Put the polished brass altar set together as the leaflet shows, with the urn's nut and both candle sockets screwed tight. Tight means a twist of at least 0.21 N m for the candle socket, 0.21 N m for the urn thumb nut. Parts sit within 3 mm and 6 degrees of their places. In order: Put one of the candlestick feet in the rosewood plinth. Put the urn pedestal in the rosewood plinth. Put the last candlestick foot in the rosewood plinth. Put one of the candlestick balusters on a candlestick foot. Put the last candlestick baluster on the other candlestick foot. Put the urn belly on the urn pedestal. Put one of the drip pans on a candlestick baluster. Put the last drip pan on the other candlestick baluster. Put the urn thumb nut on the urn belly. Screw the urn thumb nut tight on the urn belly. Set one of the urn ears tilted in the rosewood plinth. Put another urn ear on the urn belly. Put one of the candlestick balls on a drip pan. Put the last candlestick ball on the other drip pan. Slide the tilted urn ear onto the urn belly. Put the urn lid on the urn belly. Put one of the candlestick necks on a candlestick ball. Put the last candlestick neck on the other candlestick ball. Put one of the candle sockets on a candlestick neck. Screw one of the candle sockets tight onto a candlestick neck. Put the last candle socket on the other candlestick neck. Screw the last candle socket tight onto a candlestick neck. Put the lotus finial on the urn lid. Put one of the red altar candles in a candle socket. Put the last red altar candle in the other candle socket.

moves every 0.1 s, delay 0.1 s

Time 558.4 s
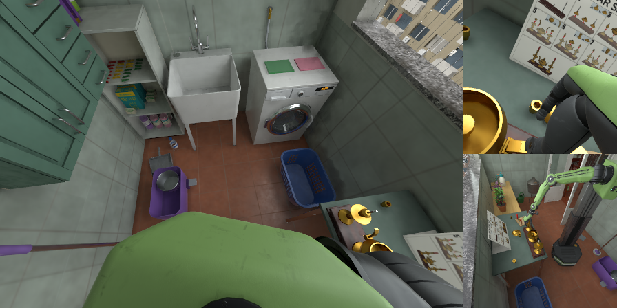C561 R667684209484598511598514513015t515526624i515568625m506544575r490540566e612573190

R494504492498488501500
R496504498500490500500
R498502500500494500500
hold
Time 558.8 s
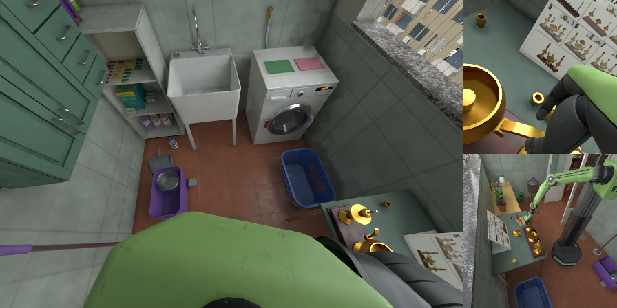C561 R665685206482598506595516527015t515526624i515568625m506544575r490540566e610574188

hold
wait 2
R501499499
hold
hold
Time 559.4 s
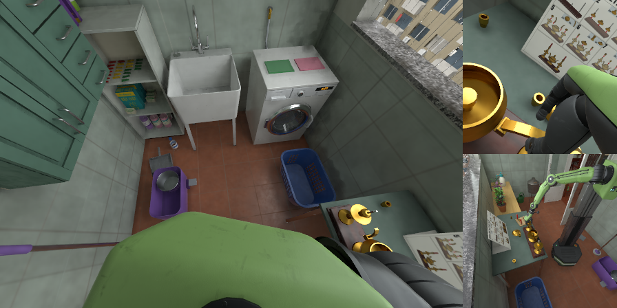C561 R665685206482598505595516528015t515526624i515568625m506544575r490540566e610574188

hold
R500504500501499499500
R499508501502498498500
R498511501502498497500
R498512500502499497500
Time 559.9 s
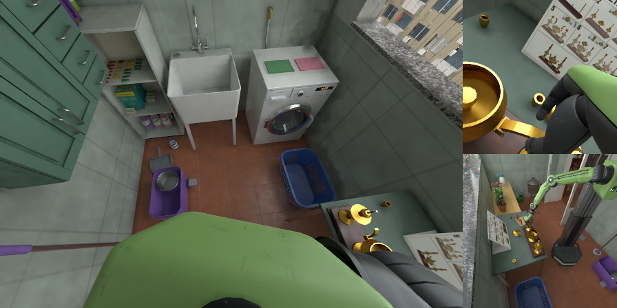C561 R665686206483598507594514529015t515526624i515568625m506544575r490540566e609577187

R499512500501499497500
R499511500501500497500
hold
hold
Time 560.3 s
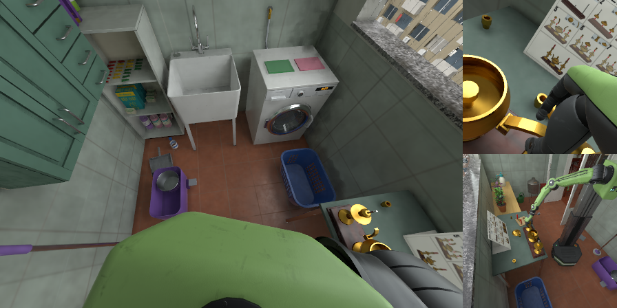C561 R665691206487599508595510531015t515526624i515568625m506544575r490540566e605584187

R500500500
Rt500505500i500496500
hold
Ri500496500
Rt500504500i500495500
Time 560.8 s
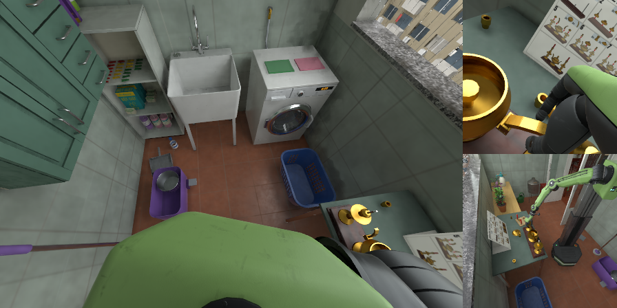C561 R665692206487599509595509531010t515529624i515565625m506544575r490540566e604585187

Rt500503500
Rt500503500i500495500
Rt500504500
Rt500502499i500496499m500500499
